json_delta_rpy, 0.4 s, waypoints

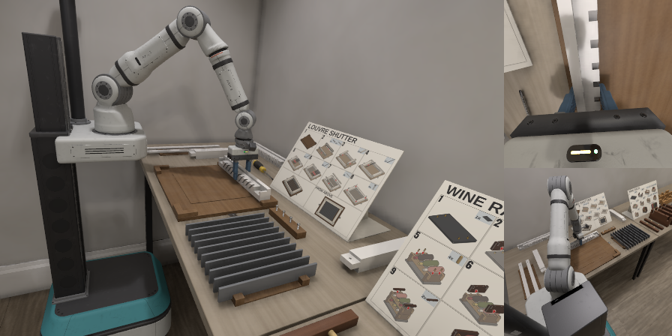R 500 -281 39, 1 1 -100, -100 -3 -1, 40. Base. Camera 45 -1272 445, 43 85 -32, 90 -42 9

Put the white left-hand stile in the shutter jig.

{"arm": {"position": {"x": 0.1, "y": -0.2, "z": -2.3}, "rotation": {"roll": 0.3, "pitch": 0.1, "yaw": 0.0}, "grip": 0.01}}
